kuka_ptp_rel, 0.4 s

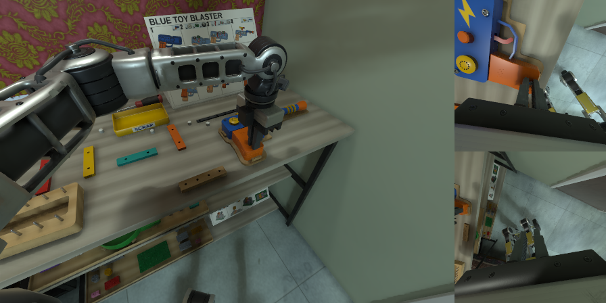R joints -6 132 34 111 -43 94 -126, 322 -269 287, 0 0 -100, -26 -97 0, 15. L joints 89 14 -88 79 -91 91 -162, 485 24 55, 0 0 -100, -73 -68 0, 8. Torso joints 306. Base. Head 12 45. Camera 120 17 382, 69 15 -71, 21 -98 0

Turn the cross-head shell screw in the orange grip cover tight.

L: PTP_REL {A1 0.00, A2 0.10, A3 0.02, A4 0.35, A5 -0.03, A6 -0.02, A7 0.48}
L: GRIP(22.7)
